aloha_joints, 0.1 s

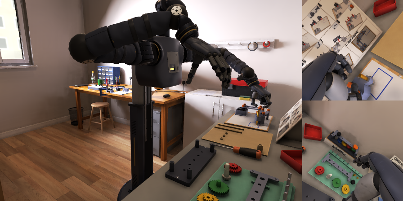R joints 106 89 -85 124 -100 77 -144, 447 -377 314, 0 0 -100, 100 0 0, 96, tips 15 -12 123, 21 106 124, 4 106 125, -13 107 122, -28 104 102. L joints 95 63 -117 109 60 -34 40, 543 261 104, 2 -3 -100, -93 38 -3, 15, tips 17 -26 106, 17 -68 108, 7 -43 74, -10 -41 65, -22 -40 59. Torso joints 726. Base. Camera 646 -942 388, -57 79 -22, 81 59 0
[1.659, 1.107, -2.037, 1.897, 1.053, -0.600, 0.703, 0.16, 0.017, -0.026, 0.106, 0.017, -0.068, 0.108, 0.007, -0.043, 0.074, -0.010, -0.041, 0.065, -0.022, -0.040, 0.059, 1.846, 1.548, -1.485, 2.165, -1.739, 1.340, -2.506, 1.00, 0.015, -0.012, 0.123, 0.021, 0.106, 0.124, 0.004, 0.106, 0.125, -0.013, 0.107, 0.122, -0.028, 0.104, 0.102, 0.726, 0.000, 0.000, 0.000]

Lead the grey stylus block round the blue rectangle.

[1.632, 1.092, -1.996, 1.944, 0.844, -0.802, 1.096, 0.16, 0.017, -0.025, 0.107, 0.017, -0.068, 0.108, 0.007, -0.044, 0.073, -0.010, -0.041, 0.066, -0.021, -0.039, 0.060, 1.850, 1.546, -1.481, 2.160, -1.734, 1.346, -2.509, 1.00, 0.015, -0.012, 0.123, 0.021, 0.106, 0.124, 0.004, 0.106, 0.125, -0.013, 0.107, 0.122, -0.028, 0.104, 0.102, 0.724, 0.000, 0.000, 0.000]
